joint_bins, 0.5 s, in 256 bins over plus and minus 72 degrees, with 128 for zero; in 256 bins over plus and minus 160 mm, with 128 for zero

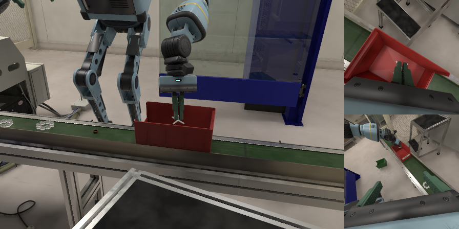R joints 63 40 -29 130 -106 72 -6, 450 -87 826, 23 77 -60, 92 -37 -12, 110. L joints 94 45 -94 56 -117 37 48, 647 461 529, 41 13 -90, 32 -95 1, 4. Torso joints 282. Camera 1401 580 912, -88 -16 -44, -19 98 2

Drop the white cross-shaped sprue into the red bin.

128 128 128 128 128 128 128 255 121 118 130 108 136 119 117 0 128
